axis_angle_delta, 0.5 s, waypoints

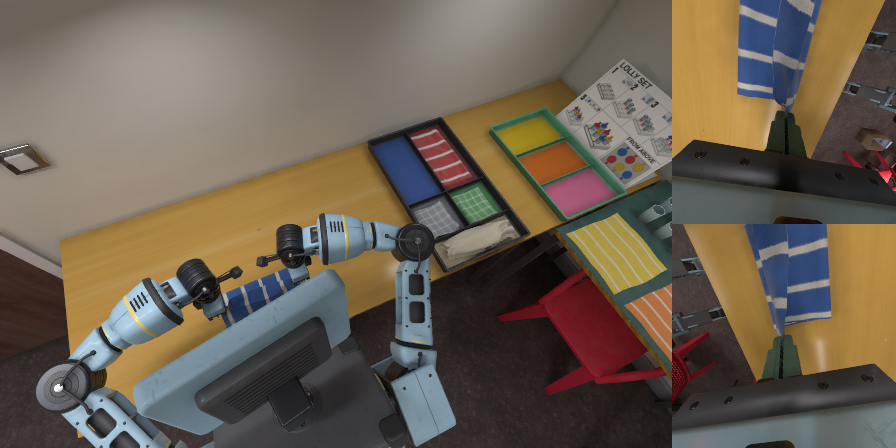R 463 -110 944, -11 0 -99, 99 1 -11, 2. L 460 123 942, -11 0 -99, -99 -1 11, 2. Base. Camera 122 -42 1943, 41 -22 -89, -40 -92 4

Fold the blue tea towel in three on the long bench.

right position: -0.1 0.0 0.0; rotation: -0.22 -0.97 0.14 0.1; gripper: 0.0
left position: 0.0 0.0 0.0; gripper: 0.0
